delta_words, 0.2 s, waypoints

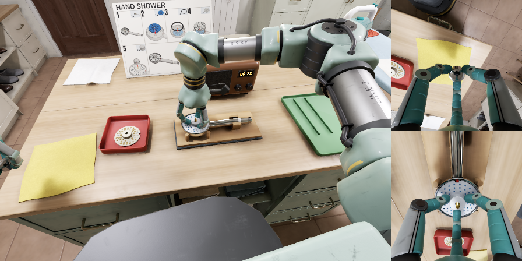R -2 466 435, 1 100 1, -38 1 -93, 31, tips 0 -23 147, 22 13 147, -19 11 146. L -445 392 227, 0 100 0, -54 0 -84, 24, tips 0 20 147, 17 -9 146, -17 -10 146. Base. Head -15 50. Camera 532, 0 77 64, 100 0 0

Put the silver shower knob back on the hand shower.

R up 1 open 13t500492500i507504500m492505500 L right 0 close 15t500490496i490506495m510508495 E500500
